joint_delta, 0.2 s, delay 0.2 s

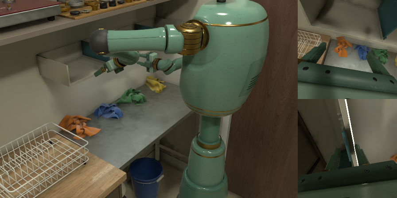R joints 32 25 -70 92 -36 -72 28, 547 -110 1283, 100 0 0, 0 0 -100, 40. L joints 94 47 -123 121 35 -77 -51, 506 210 1329, 82 0 -57, 0 -100 0, 110. Torso joints 705. Base. Camera -524 1175 1919, 54 -69 -48, -79 -61 -1

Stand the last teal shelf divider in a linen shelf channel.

R505496500493501504499500 L500499500499500499500499 B500500500
